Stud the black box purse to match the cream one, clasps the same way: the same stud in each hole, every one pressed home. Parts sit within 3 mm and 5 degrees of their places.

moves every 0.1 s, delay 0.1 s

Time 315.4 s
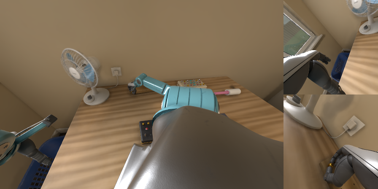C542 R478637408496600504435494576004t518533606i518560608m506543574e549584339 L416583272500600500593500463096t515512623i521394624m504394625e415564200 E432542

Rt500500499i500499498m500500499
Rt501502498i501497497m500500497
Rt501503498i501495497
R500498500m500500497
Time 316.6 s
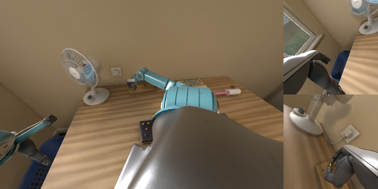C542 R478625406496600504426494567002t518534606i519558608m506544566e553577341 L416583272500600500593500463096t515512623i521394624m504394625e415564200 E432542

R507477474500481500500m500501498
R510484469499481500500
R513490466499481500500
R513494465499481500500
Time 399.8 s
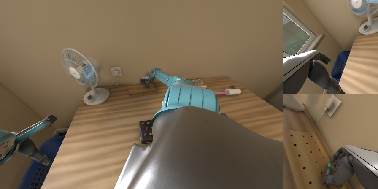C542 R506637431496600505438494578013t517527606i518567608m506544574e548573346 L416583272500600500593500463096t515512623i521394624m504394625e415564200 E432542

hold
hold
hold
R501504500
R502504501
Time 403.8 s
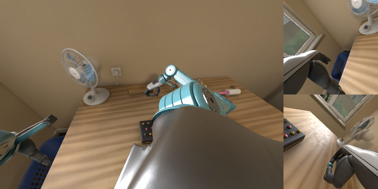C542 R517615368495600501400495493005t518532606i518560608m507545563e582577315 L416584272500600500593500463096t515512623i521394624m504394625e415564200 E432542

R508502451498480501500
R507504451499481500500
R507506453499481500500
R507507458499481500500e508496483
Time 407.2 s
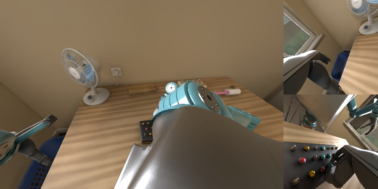C542 R524628327496600496428494431005t518532606i518560608m507545563e589577297 L416583272500600500593500463096t515512623i521394624m504394625e415564200 E432542

R499503499
R499500499
R499498499
R499498499
R499498499
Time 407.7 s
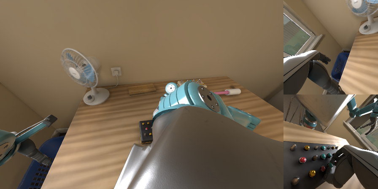C542 R524628327496600496428494431005t518532607i518560608m507545563e589577297 L416583272500600500593500463096t515512623i521394624m504394625e415564200 E432542

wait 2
Rt501504497i501496498
Rt500501499i500499499
Rt500499500i500501500
Rt500498500i500501500
Rt500498500i500502500
Rt500497500i500503500
Rt499495500i499507500m500500502
Rt499493501m500499505
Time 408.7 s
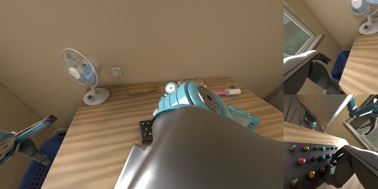C542 R524627326496600496428494431010t518529607i518563608m507545563e589577297 L416583272500600500593500463096t515512623i521394624m504394625e415564200 E432542

Rt499497499m500500506
Rm500500506
R500499500i500501499m500500506
R500495500t500501500m500499505
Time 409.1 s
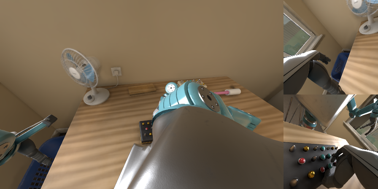C542 R524627326496600496428494431017t517524607i517568608m507544569e589577297 L416583272500600500593500463096t515512623i521394624m504394625e415564200 E432542

R500488500
R500479500
R499471500
R493466499
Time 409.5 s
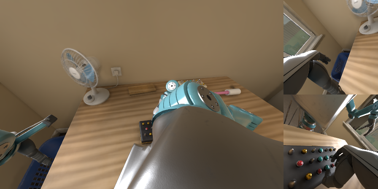C542 R524622326496600496428494431016t517525607i517569607m507543574e590576298 L416583272500600500593500463096t515512623i521394624m504394625e415564200 E432542

R487465499
R481470500
R478477501
R479485501
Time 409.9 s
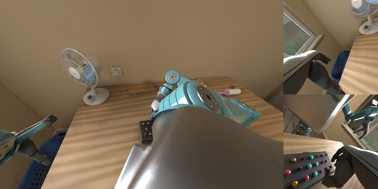C542 R519609326496600496428494431016t517525607i517569607m507543574e589573304 L416583272500600500593500463096t515512623i521394624m504394625e415564200 E432542

R483491501
R491496500
R497499500
hold
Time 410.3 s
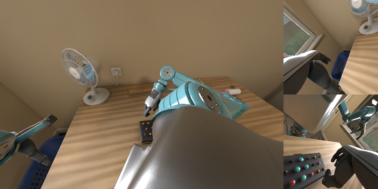C542 R512604326496600496428494431016t517525607i517569607m507543574e587572311 L416583272500600500593500463096t515512623i521394624m504394625e415564200 E432542

hold
hold
hold
hold
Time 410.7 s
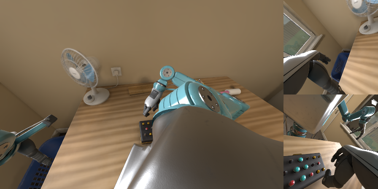C542 R512604326496600496428494431016t517525607i517569607m507543574e587573311 L416583272500600500593500463096t515512623i521394624m504394625e415564200 E432542

hold
hold
hold
hold
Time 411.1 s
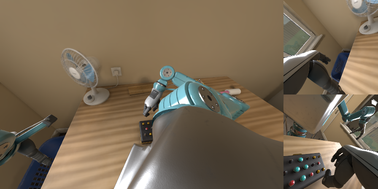C542 R512604326496600496428494431016t517525607i517569607m507543574e587573311 L416583272500600500593500463096t515512623i521394624m504394625e415564200 E432542

done
